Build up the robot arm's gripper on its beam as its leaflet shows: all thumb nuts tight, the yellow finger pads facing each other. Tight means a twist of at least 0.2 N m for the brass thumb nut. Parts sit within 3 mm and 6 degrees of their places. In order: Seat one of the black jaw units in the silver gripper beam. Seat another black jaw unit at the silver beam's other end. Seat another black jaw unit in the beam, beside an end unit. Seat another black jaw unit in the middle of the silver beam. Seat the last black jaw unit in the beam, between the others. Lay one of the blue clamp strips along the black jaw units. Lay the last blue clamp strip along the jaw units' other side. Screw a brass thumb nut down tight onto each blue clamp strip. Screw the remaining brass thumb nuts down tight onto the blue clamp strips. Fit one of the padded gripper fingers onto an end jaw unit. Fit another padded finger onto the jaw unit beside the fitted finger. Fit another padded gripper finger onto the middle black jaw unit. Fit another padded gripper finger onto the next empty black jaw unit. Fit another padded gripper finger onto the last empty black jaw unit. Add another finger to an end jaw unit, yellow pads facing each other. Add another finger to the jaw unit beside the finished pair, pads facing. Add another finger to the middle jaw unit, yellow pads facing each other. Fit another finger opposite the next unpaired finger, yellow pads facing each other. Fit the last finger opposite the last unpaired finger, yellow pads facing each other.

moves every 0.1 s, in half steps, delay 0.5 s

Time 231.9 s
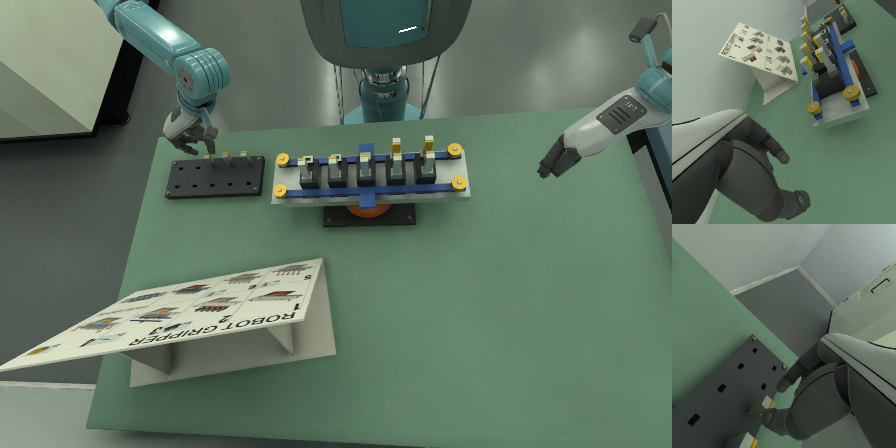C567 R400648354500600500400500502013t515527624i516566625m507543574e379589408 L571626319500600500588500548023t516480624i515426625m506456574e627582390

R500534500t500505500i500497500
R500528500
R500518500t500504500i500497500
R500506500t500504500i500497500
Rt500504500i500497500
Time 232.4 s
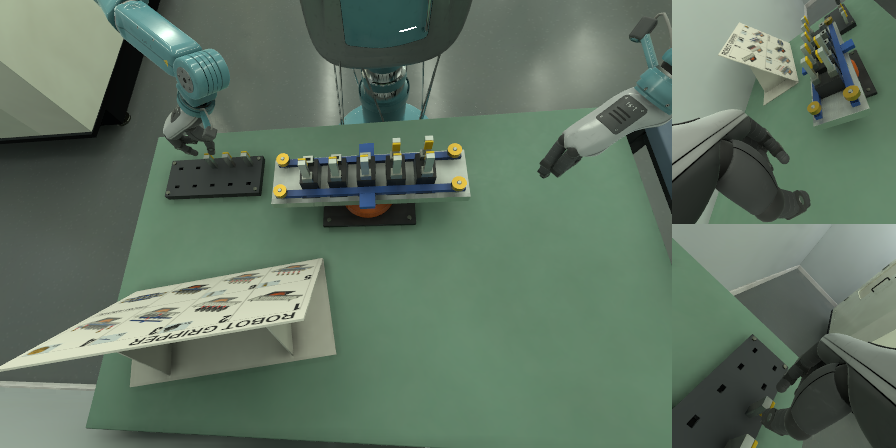C567 R400649354500600500400500502013t515527624i516566625m507543574e379589408 L571626319500600500588500548023t516480624i515426625m506456574e627582390

Rt500504500i500496500
R500494500t500502500i500496500
R500486500t500503499i500498499
R500472500t500507498i501494498m500500498
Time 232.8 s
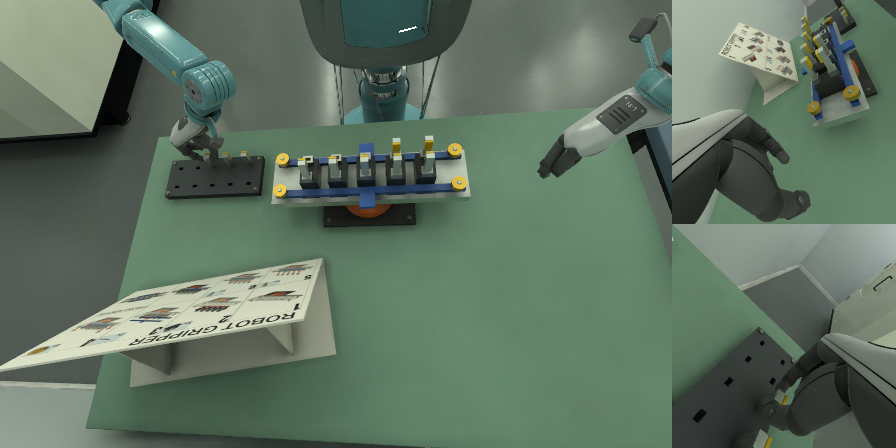C567 R400654354500600500400500502007t515532624i516563625m507543574e380591408 L571626319500600500588500548023t516480624i515426625m506456574e627582390

R499462498500498500500t501511496i502491497m500500497
R503456492501490502500t501510497m500500497
R510454487501478502500t501510497i501490497m500500497
R526448480500456500500m500500497
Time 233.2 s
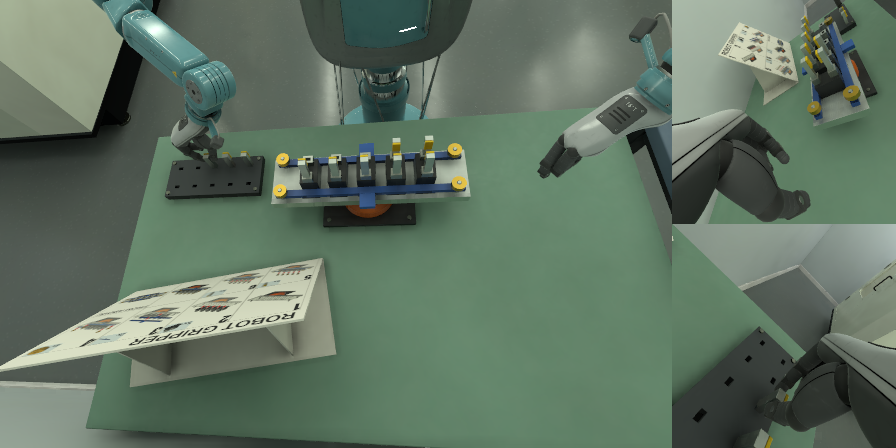C567 R400654354500600500400500502003t515535625i516561626m507543574e380591408 L571626319500600500588500548023t516480624i515426625m506456574e627582390

R541446480500436500500m500500497e495476509
R555446482500422500500m500500497e493474514
R565448484500416500500
R574452485500414500500m500500497
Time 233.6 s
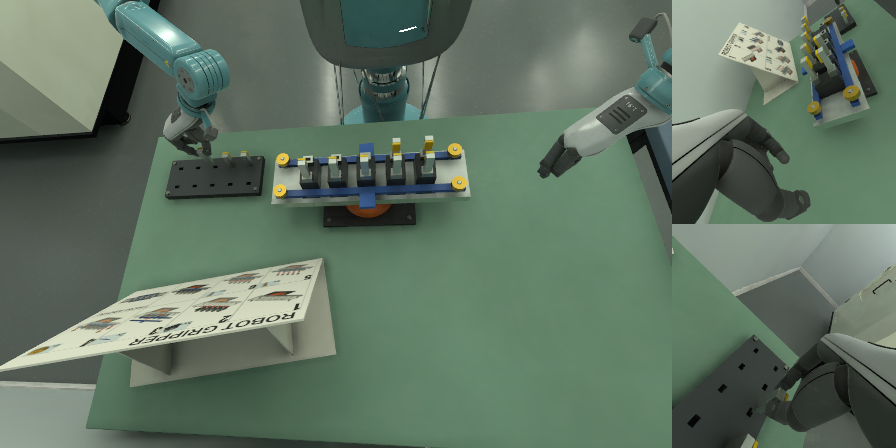C567 R401647354500600500400500499001t515536624i516560625m507543571e379589409 L571626319500600500588500548023t516480624i515426625m506456574e627582390

R579456485500414500500
R584458487499414498500
R587462488501414497500m500501498
R588466487501412497500
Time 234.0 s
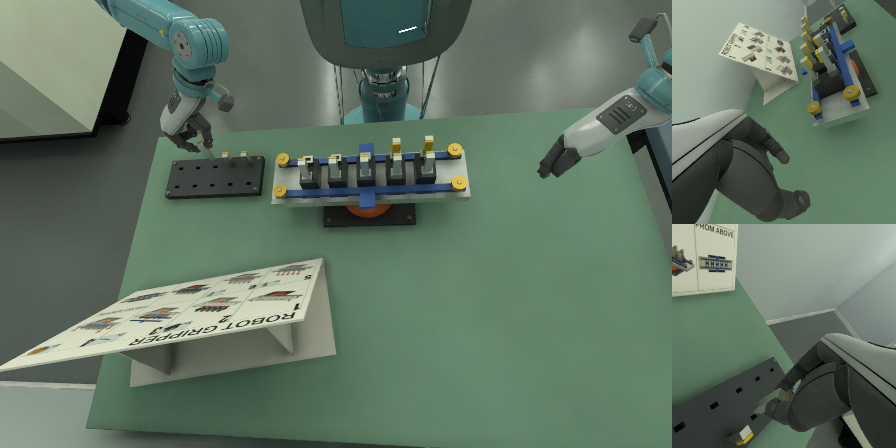C567 R408636350499600500409500459001t515536624i516560625m507543568e378585410 L571626319500600500588500548023t516480624i515426625m506456574e627582390

R592468486499412498500e508488483
R593472488499414498500e513486475
R595476487500414500500e517488464
R596480484502414499500
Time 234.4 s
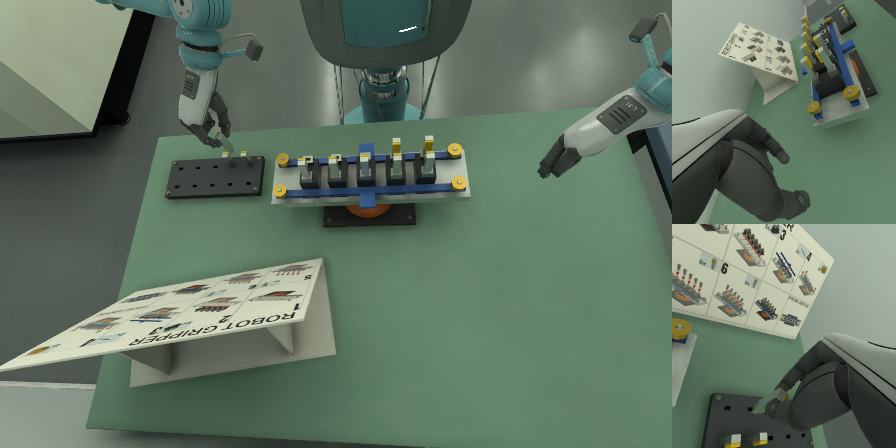C567 R425627347499600500450500413001t515536624i516560625m507543565e378582412 L571626318500600500588500548023t516480624i515426625m506456574e627582390

R596484484501412497500
R595488482501412497500
R595492482499414498500
R594496480499414498500
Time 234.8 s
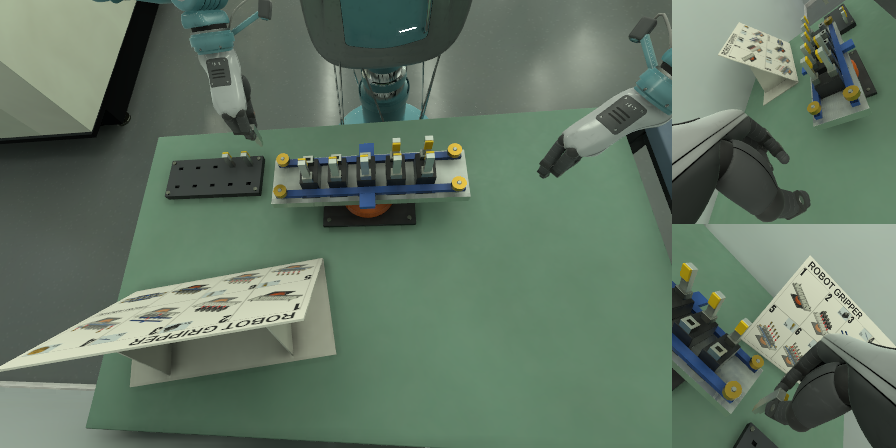C567 R443620345499600500511500401001t515536624i516560625m507545563e379580408 L571626319500600500588500548023t516480624i515426625m506456574e627582390

R592502481500414500500
R587510479500424500500e581510427
R581516480499436498500
R563522483499458498500 L500500500
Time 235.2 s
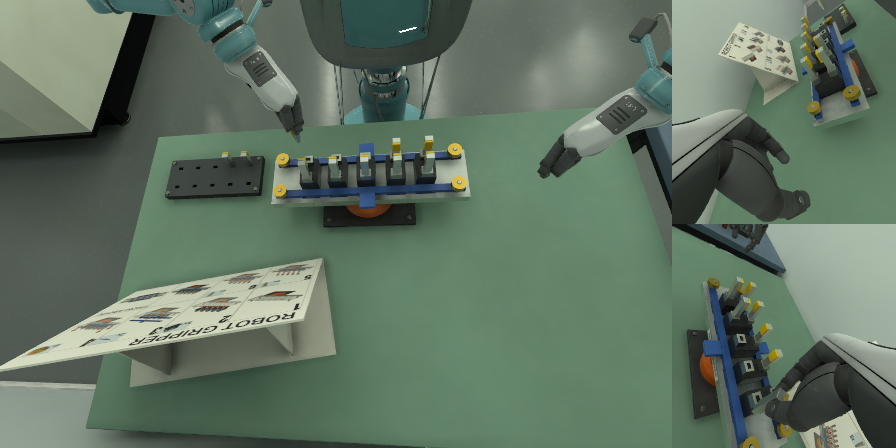C567 R463616342499600500567501426001t515536624i516560625m507545563e386579397 L571626319500600500588500548023t516480624i515426625m506456574e627582390

R543526488499476498500
R521518493
R507506497498498501500
hold
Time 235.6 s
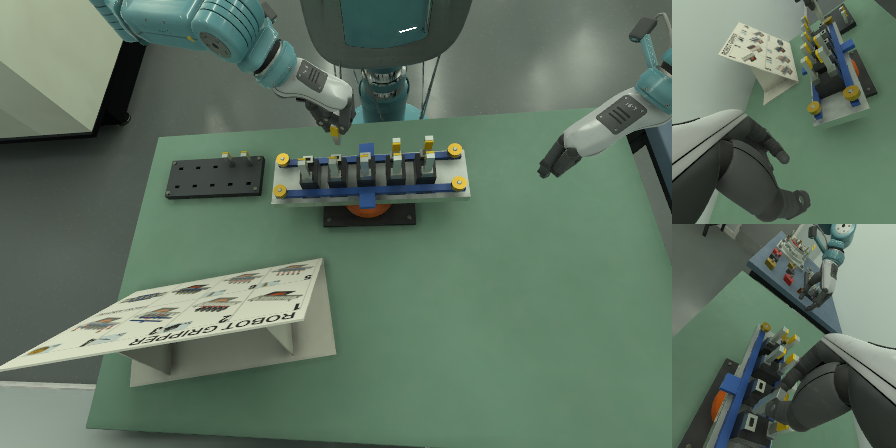C567 R482616338500600500597501476001t515536624i516560625m507545563e401581381 L571626318500600500588500548023t516480624i515426625m506456574e627582390

hold
R498504501
R498508501499500498500
R498510501
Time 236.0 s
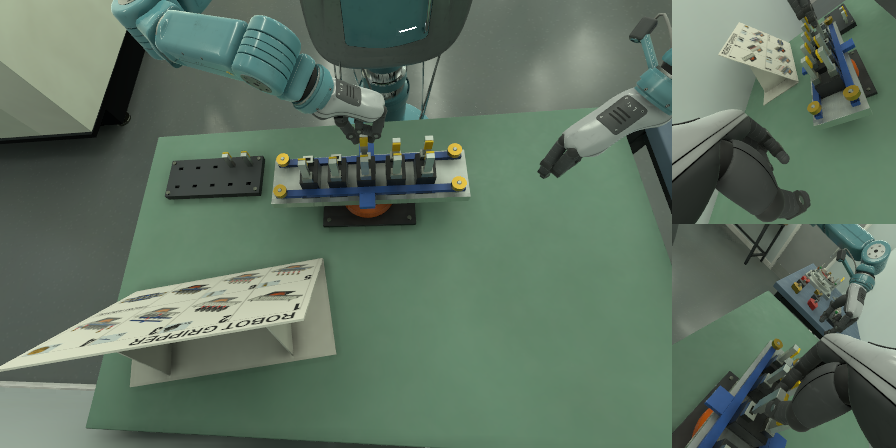C567 R492621335501600501600499498001t515536624i516560625m507545563e412585374 L571626318500600500588500548023t516480624i515426625m506456574e627582390

R500508500
R500510500
R500512500
R500510500
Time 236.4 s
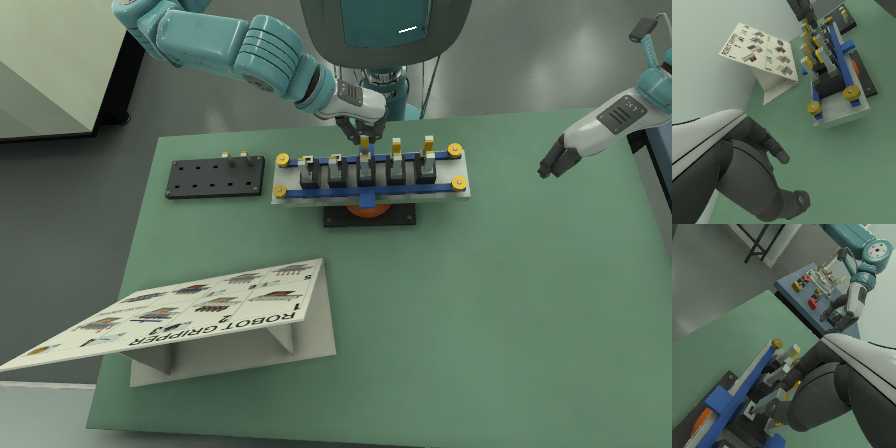C567 R492621335500600500600500498001t515536624i516560625m507545563e412585374 L571626318500600500588500548023t516480624i515426625m506456574e627582390

R500508500
hold
R500502500
hold
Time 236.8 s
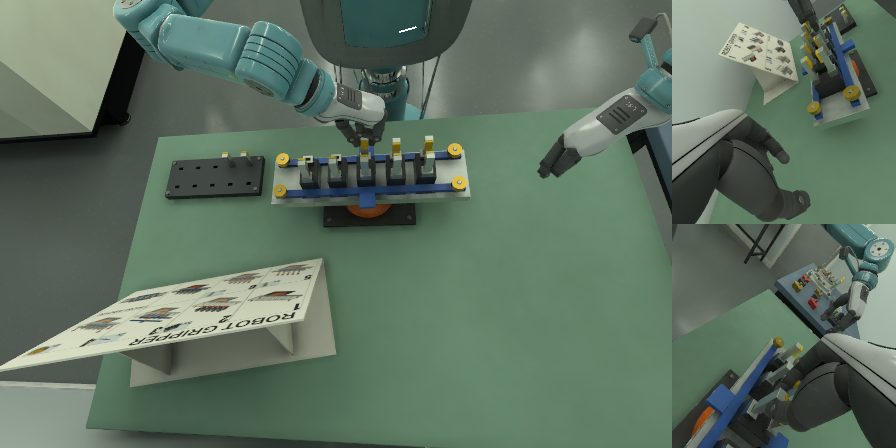C567 R492623335501600500600499498001t515536624i516560625m507545563e411586374 L571626318500600500588500548023t516480624i515426625m506456574e627582390

hold
R500502500t500505499i501495499
R500504500t499500500i500499500
R500504500t500499500i500501500
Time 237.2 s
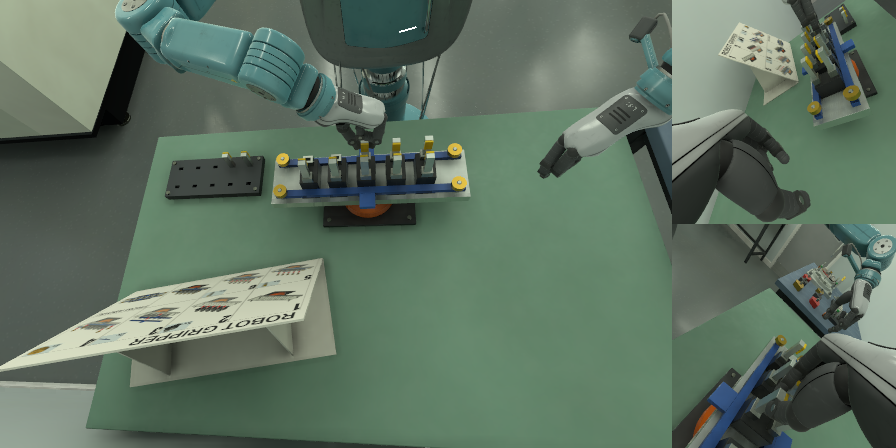C567 R492625335501600500600499498001t515536624i516560625m507545563e411587375 L571626318500600500588500548023t516480624i515426625m506456574e627582390

Rt501499500i500502500
R500496500t501498500i500502500
R500490500t500497500i500503500
R500478500t500494500i500504500m500500502
R498466501502502499500i500503500m500499507
R491460504502514499500t500496500
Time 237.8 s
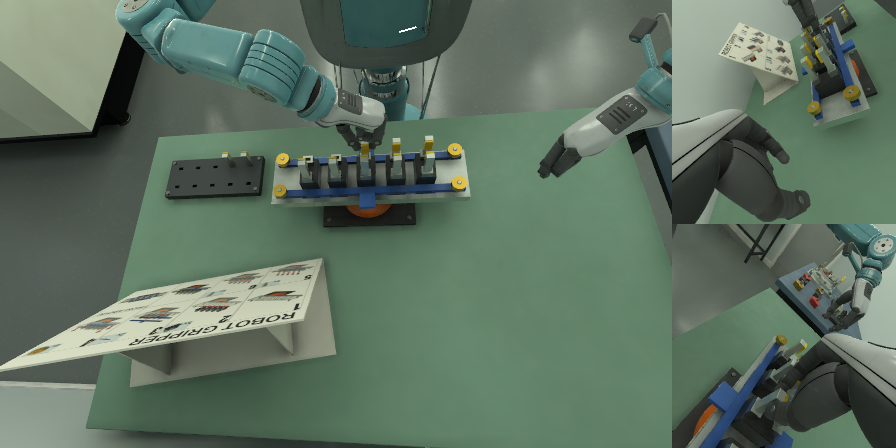C567 R492625335501600500600499498004t515534625i515561626m507544563e411587375 L571626318500600500588500548023t516480624i515426625m506456574e627582390

R478462510500530500500m499500504e467468519
R458474514500552500500m499501503
R443486519500572500500m500500502
R430500520500586500500m500500502
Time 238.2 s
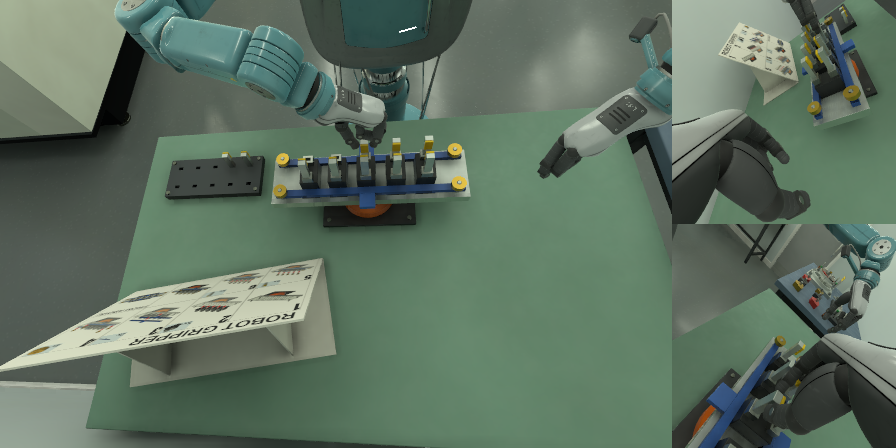C567 R492623335501600500600499498009t515531625i516565625m507544564e411586374 L571626318500600500588500548023t516480624i515426625m506456574e627582390

R425508522500592500500m500500502
R422516521502594499500m500500502
R419520520502594499500m500500502
R417524519502594499500e468496541
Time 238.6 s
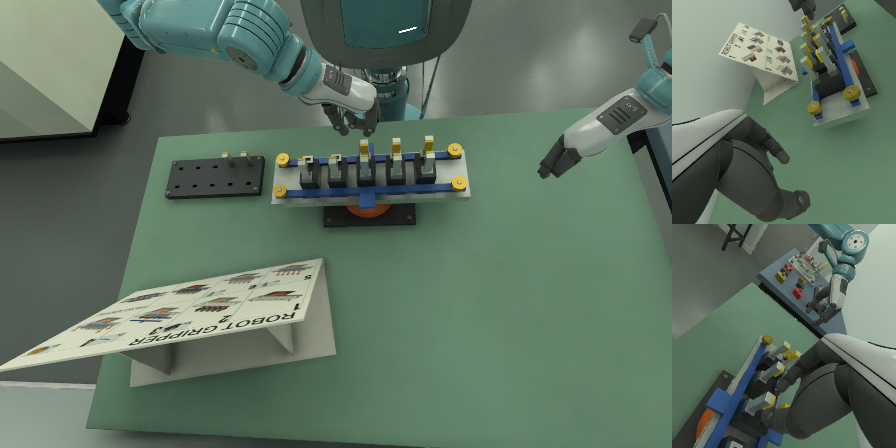C567 R489616336501600500599499483013t515528624i516566626m506544570e405581378 L571626318500600500588500548023t516480624i515426625m506456574e627582390

R417528519502594499500
R417532519500594500500
R417536519501594502500
R417538519503594501500
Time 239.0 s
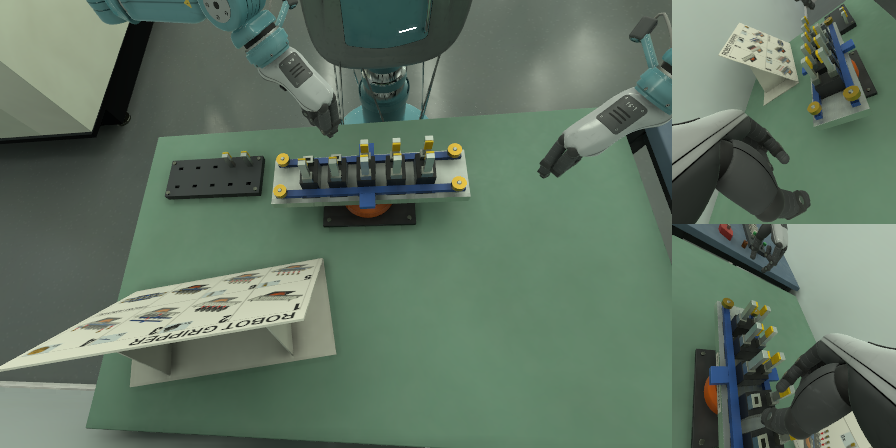C567 R472617341500600499564499423013t515527625i516567626m506544573e391578391 L571626318500600500588500548023t516480624i515426625m506456574e627582390

R417540519503594501500e504512494
R418542517503594501500e502512495
R418544517503594501500e506516493
R420546518503594501500e504508494
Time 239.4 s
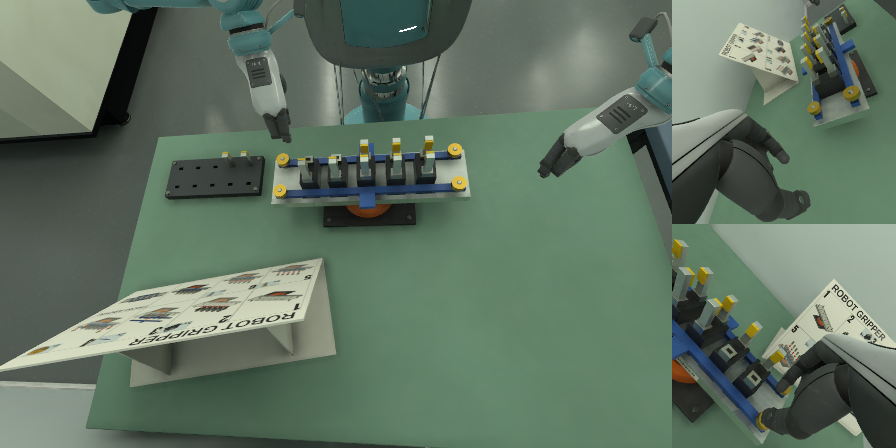C567 R455623345501600499502499400013t515527625i516567626m506544574e385579398 L571626319500600500588500548023t516480624i515426625m506456574e627582390

R423550519503594501500e507492490
R426548515503588501500e504482494
R430546515503578501500e500494500
R440542513501556502500
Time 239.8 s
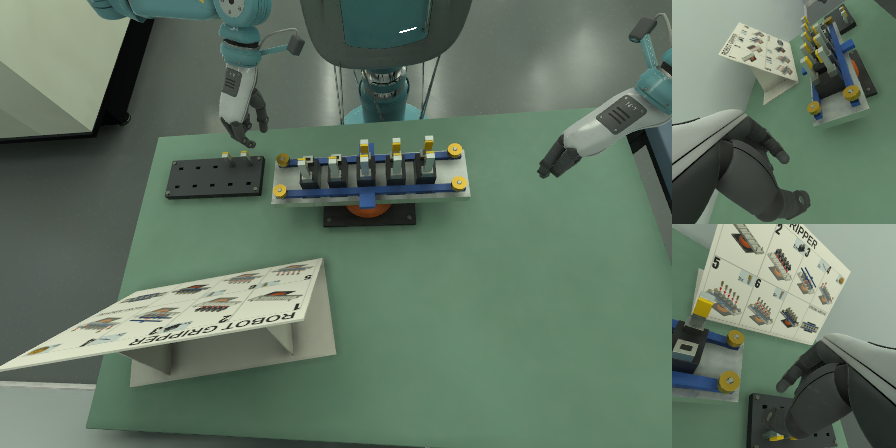C567 R438631349501600499440500420013t515527625i516567626m506544574e385582398 L571626318500600500588500548023t516480624i515426625m506456574e627582390

R454536509501532502500
R476522504501514502500
hold
R500500500
